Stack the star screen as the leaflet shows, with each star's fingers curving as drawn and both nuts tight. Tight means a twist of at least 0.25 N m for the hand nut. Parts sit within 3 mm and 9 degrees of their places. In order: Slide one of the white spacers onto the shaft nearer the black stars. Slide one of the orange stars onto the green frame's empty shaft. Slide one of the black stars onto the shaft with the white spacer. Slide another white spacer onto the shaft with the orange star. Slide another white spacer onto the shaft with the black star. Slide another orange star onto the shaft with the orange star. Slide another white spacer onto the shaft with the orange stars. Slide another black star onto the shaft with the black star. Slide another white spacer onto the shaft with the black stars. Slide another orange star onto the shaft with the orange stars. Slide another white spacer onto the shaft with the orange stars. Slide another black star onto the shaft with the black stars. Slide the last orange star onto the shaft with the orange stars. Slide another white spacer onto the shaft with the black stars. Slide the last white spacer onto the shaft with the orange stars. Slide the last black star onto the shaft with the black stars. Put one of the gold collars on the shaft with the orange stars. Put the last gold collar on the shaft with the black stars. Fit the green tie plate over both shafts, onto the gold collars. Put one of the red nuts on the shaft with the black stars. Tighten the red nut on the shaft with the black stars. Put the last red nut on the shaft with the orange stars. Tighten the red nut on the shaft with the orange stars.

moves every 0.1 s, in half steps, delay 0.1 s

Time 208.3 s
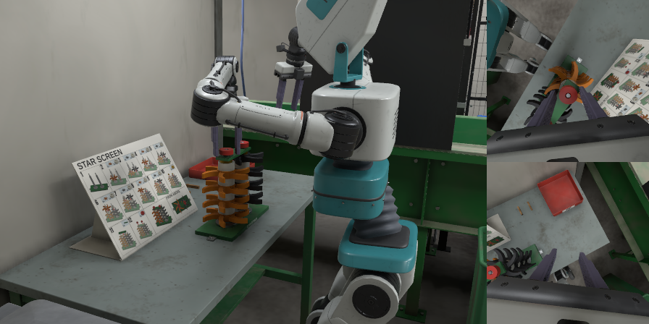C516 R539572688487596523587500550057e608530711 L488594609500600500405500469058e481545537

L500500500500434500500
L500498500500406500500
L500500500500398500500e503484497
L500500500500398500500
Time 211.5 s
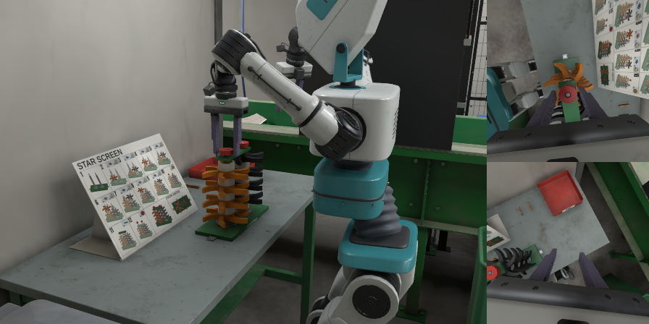C516 R539572688487596523587500550057e608530711 L488594610500600500409500542058e496513536

hold
L500502500500502500460
L500502500500500500460
L500500500500500500460
L500498500500500500460
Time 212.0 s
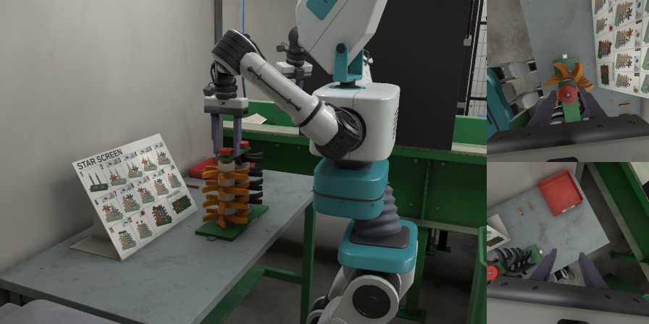C516 R539572688487596523587500550057e608530711 L488594610500600500409500542055e496513536

L500498500500500500490
L500498500500500500490
L500498500500508500490
L500498500500544500500
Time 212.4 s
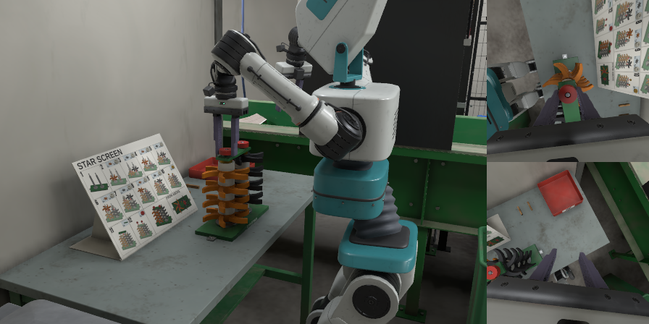C516 R539572688487596523587500550057e608530711 L488594610500600500410500543043e496513536

L500500500500582500500
L500500500500600500500e483522494
L500500500500602500500
L500500500500602500500
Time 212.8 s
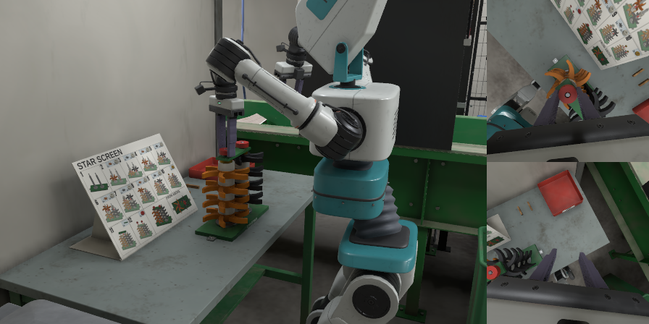C516 R539572688487596523587500550057e608530711 L488594610500600500452500588043e493517535

L500500500502602501500e485524495
L500500500502602501500
L500500500502602501500
L500500500502602501500e488522498
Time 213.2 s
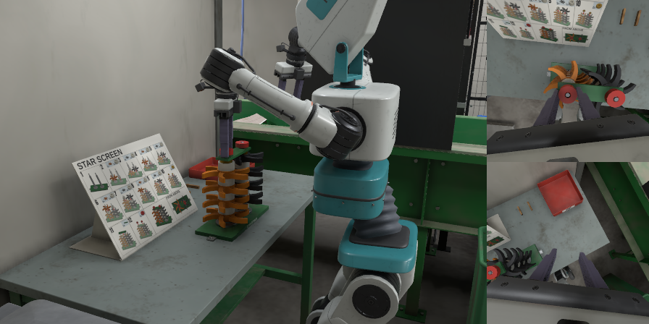C516 R539572688487597523587500550057e608530711 L488595609500600500528500596043e489523535

L500500500500604500500
L499500502500604500500
L499500502500602500500e492518499
L499500502501602498500
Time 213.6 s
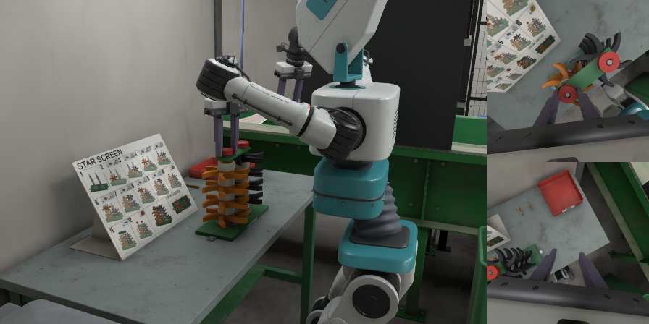C516 R539572688487596523587500550057e608530711 L488595609500600500588500548043e486529534

L499500502501602498500
L499500502501602498500e494518500
L499500502501602498500
L501500503501602498500
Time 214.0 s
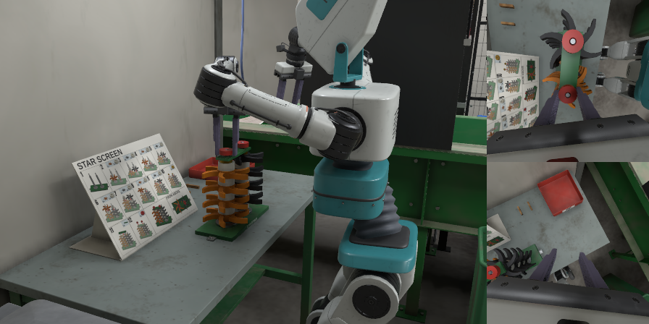C516 R539572688487596523587500550057e608530711 L488595609500600500596500471043e485533535

L501500503501602498500e494516504
L501500503501604498500
L501500503501604498500
L502500501500602500500e496514505
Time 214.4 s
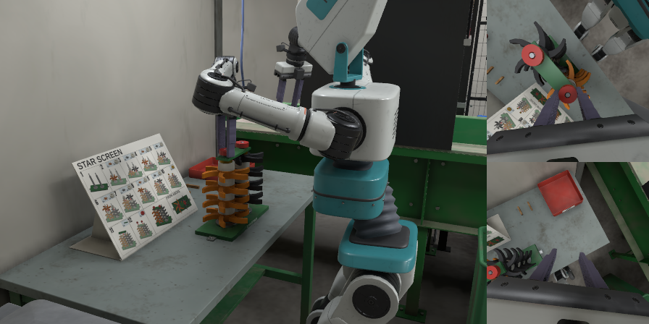C516 R539572688487596523587500550057e608530711 L488595609500600500547500412043e483537535

L502500501500602500500
L502500501500604500500
L502500501500604500500e497512508
L502500501500602500500
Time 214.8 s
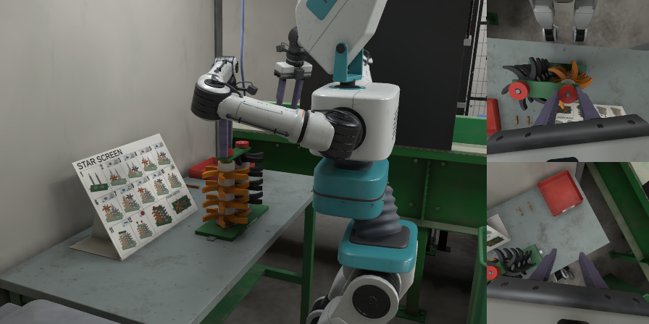C516 R539572688487596523587500550057e608530711 L488595610500600500470500405043e482541536

L502500501500602500500
L502500501500602500500e499508504
L502500501500596500500
L503500499500560500500
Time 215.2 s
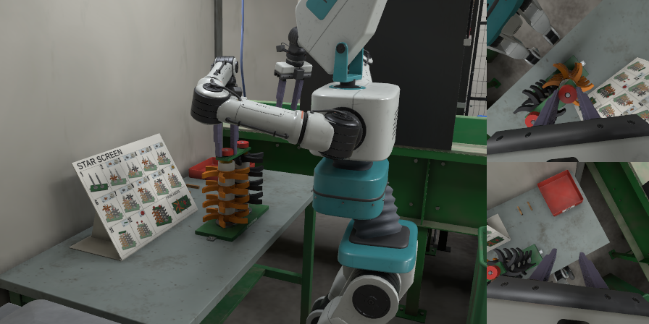C516 R539572688487596523587500550057e608530711 L488595610500600500412500453043e482543536

hold
hold
hold
L502500501500500500516
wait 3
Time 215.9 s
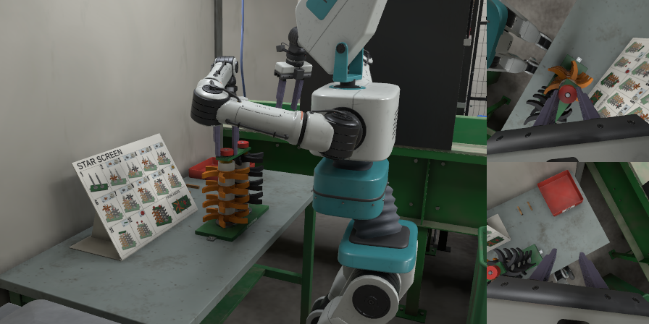C516 R539572688487596523587500550057e608530711 L488595610500600500405500469043e481544537

hold
hold
L498500499500476500500
L498500499500434500500
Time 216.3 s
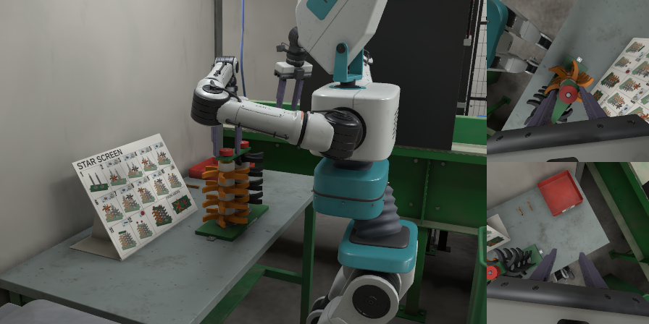C516 R539572688487596523587500550057e608530711 L488595610500600500405500469059e481544537

L501498498500406500500e503486499
L501498498498398499500
L500500500500398500500e503484497
L499502502500398500500
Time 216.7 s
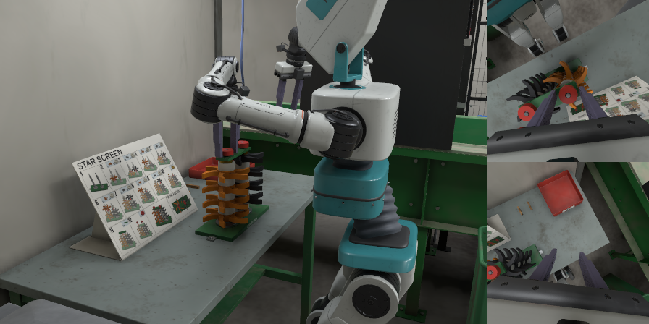C516 R539572688487596523587500550057e608530711 L488594609500600500441500419059e482542536

L500500500500396500500
L500500500500396500500e505482498
L500500500500398500500
L500498500500398500500
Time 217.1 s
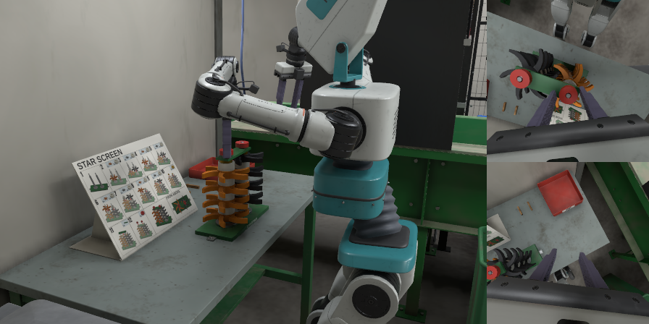C516 R539572688487597523587500550057e608530711 L488595610500600500517500401059e483539536

L500500500500398500500e505482498
L498500499500398500500
L500500500500398500500e507480498
L500500500500396500500
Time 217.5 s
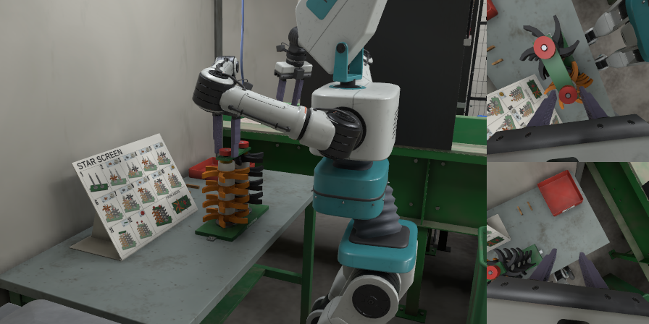C516 R539572688487596523587500550057e608530711 L488595610500600500582500442059e484535535

L500500500501396498500e507480498
L500500500501398498500
L500498500500398500500
L500500500500398500500e511478500
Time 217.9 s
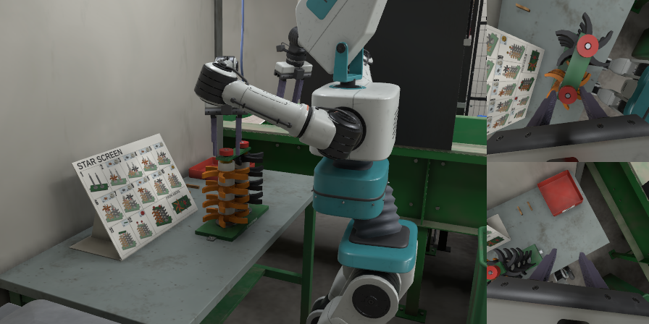C516 R539572688487596523587500550057e608530711 L488595610500600500598500518059e485531534

L500500500500398500500
L502498501500398500500
L500500500501398498500e511476500
L500502500501398498500
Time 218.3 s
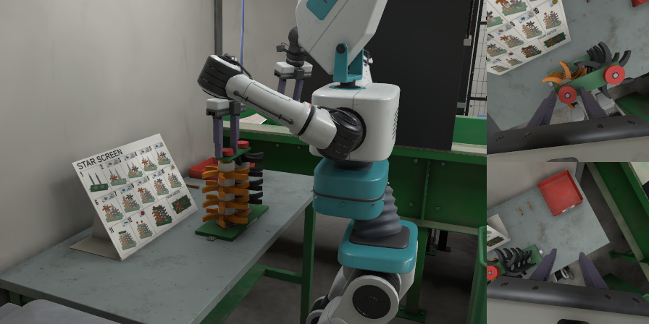C516 R539572688487596523587500550057e608531711 L488594610500600500557500582059e487526535

L500500500500398500500
L500500500500398500500e516474504
L502498501500396500500
L500498500500396500500
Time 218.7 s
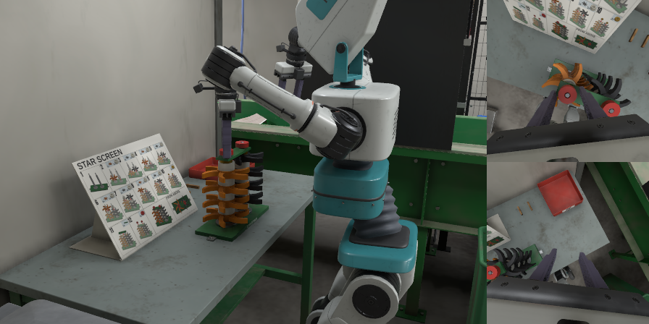C516 R539572688487596523587500550057e608530711 L488595610500600500481500598059e490521535

L500500500500398500500e518474502
L500500500500398500500
L500500500500422500500
L500500500500464500500
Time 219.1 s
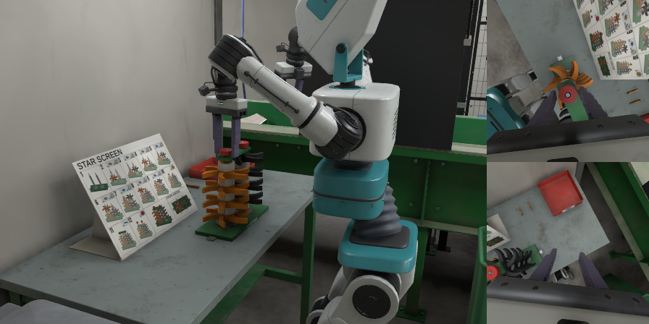C516 R539572688487596523587500550057e608530711 L488595610500600499417500555059e494515536

hold
hold
L500500500502500501460
L500500500502500501460
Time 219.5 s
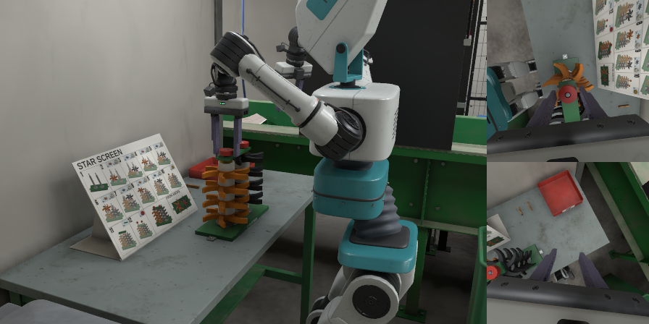C516 R539572688487596523587500550057e608530711 L488595610500600499409500541059e495514536

L500500500500500500460
hold
L500500500500500500460
L500500500500500500490
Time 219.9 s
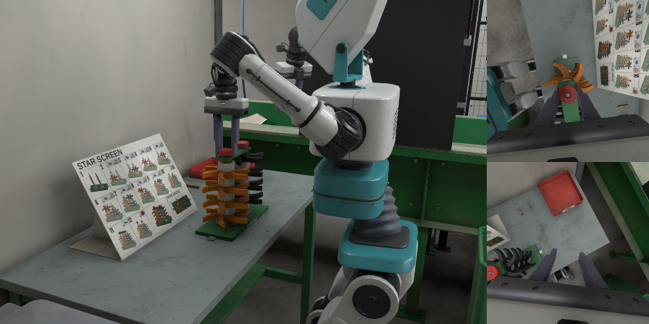C516 R539572688487596523587500550057e608530711 L488595610500600500409500541043e495514536

L500500500500508500490
L500500500500546500490e492508497
L501500498500584500500
L501500498500600500500
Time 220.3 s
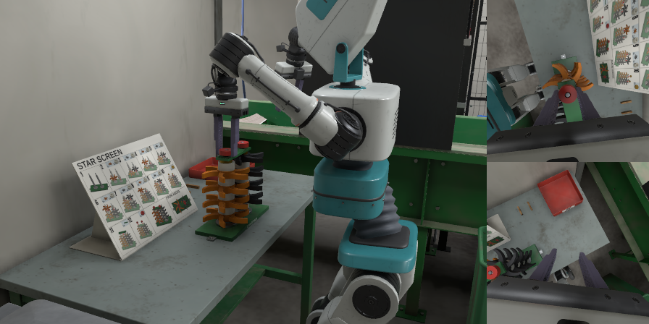C516 R539572688487596523587500550057e608530711 L488595610500600500416500554042e494515536

L501500498500604500500e484526496
L501500498500606500500
L501500498500604500500
L501500498500604500500e485522499
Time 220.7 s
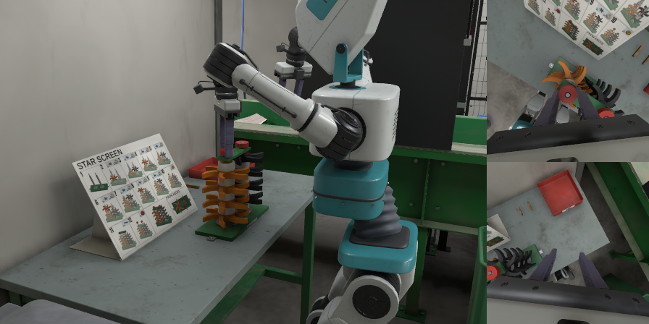C516 R539572688487597523587500550057e608531711 L488595610500600500480500598042e490521534

L501500498500606500500
L501500498500604500500
L500500500500604500500e491520501
L498500499500604500500
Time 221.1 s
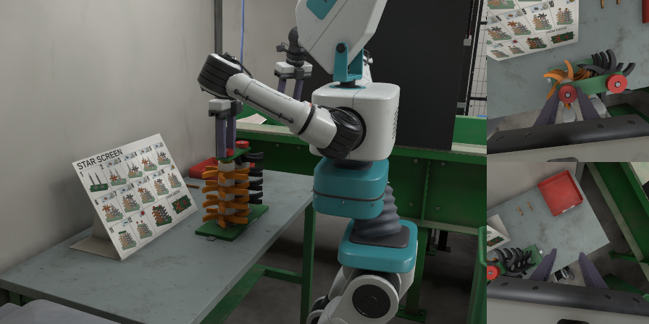C516 R539572688487596523587500550057e608530711 L488595609500600500556500583042e487527534

L498500499500604500500
L498500499500606500500e492518504
L498500499500606500500
L500500500500604500500
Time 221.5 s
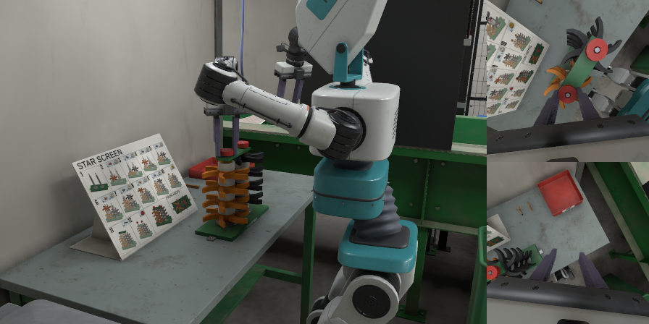C516 R539572688487596523587500550057e608530711 L488595609500600500599500516042e485531534

L500500500500604500500e494516500
L500500500500604500500
L500500500500606500500
L500500500502606501500e496516501
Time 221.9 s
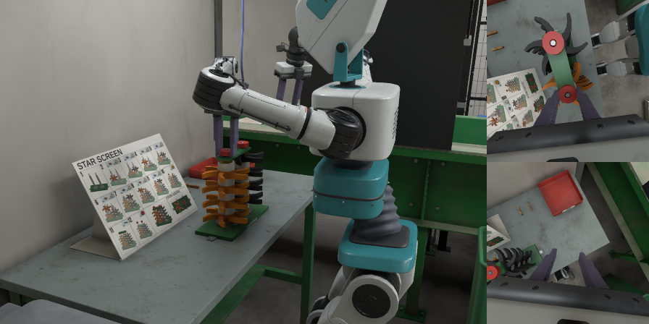C516 R539572688487596523587500550057e608530711 L488595609500600500580500441042e483535535

L500500500502606501500
L500500500500606500500
L500500500500606500500e496516501
L500500500500604500500
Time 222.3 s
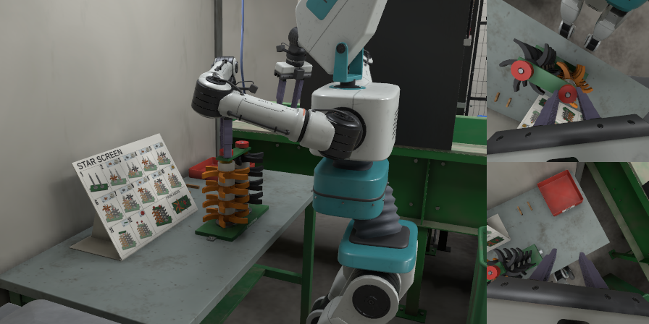C516 R539572688487597523587500550057e608530711 L488595609500600500513500401042e482540536

L500500500500602500500e497510501
L500500500501586498500
L500500500501566498500
L500500500500556500500
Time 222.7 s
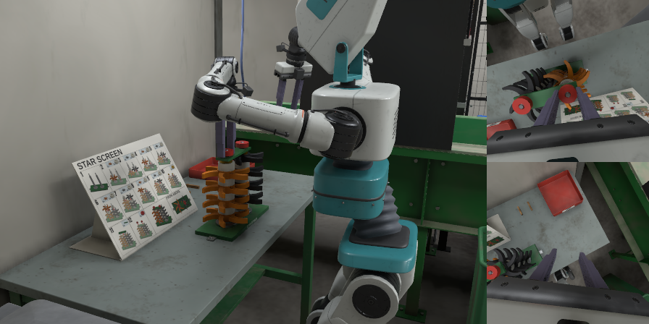C516 R539572688487596523587500550057e608530711 L488595610500600500443500418042e482542536

L500500500502552501500
L501500498500534500500
hold
L501500498500508500500
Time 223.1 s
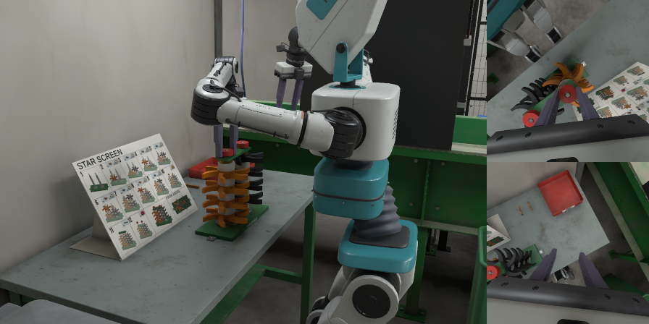C516 R539572688487596523587500550057e608530711 L488595610500600500420500440041e481544537

hold
L501500498500508500514
hold
hold
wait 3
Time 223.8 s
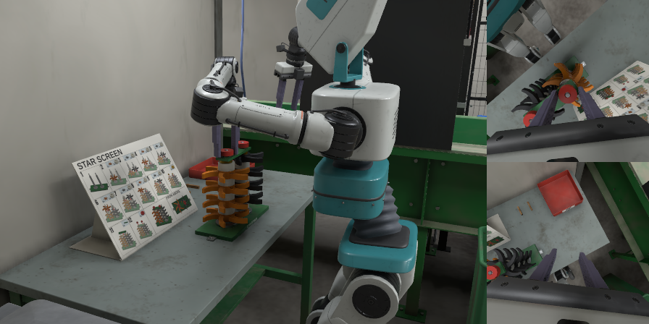C516 R539572688487596523587500550057e608530711 L488595610500600500419500442055e481544536

L500496500
L501472498498496499500e507472498
L500444494497492497500e515444499
L498428470493482495500e519432483
